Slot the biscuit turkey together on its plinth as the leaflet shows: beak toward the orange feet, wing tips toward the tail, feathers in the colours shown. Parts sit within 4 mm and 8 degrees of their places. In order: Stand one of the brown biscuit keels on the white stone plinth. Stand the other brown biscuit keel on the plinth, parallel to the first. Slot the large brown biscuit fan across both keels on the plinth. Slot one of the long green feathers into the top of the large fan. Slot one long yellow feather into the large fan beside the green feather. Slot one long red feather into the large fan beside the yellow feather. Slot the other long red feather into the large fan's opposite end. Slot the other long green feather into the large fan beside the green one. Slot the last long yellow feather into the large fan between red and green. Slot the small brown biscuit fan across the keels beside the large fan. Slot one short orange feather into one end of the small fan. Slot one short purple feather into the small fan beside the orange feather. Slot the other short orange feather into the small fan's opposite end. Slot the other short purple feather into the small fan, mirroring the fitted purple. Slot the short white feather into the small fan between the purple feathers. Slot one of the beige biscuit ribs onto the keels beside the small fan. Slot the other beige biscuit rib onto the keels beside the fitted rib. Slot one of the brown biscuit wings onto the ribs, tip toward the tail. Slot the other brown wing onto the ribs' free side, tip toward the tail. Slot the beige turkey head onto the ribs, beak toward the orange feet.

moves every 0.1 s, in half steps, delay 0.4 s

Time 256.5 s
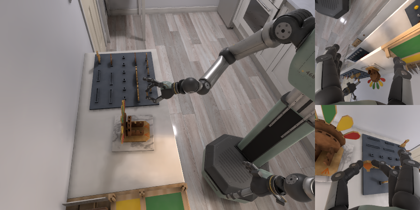C554 R500697405413547514491456590019t500481645i523578645m500517646r477578645e610673458 L595692296469591529431500428126t500576645i523426647m500426647r477426647e677600239

R489498419514500502500
R491500418515500504500e479494400
R493502420515500504500
R491500420514500502500
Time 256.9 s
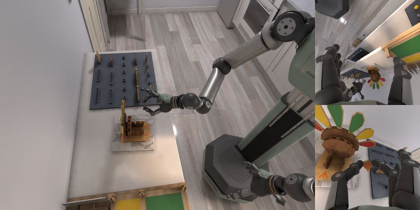C554 R498697387412542520493446584018t500481645i523578645m500517646r477578645e599675438 L595692296469591529431500428126t500576645i523426647m500426647r477426647e677600239

R487498421514500502500
R483498421515500504500
R482498428515500504500
R479498438512500503500
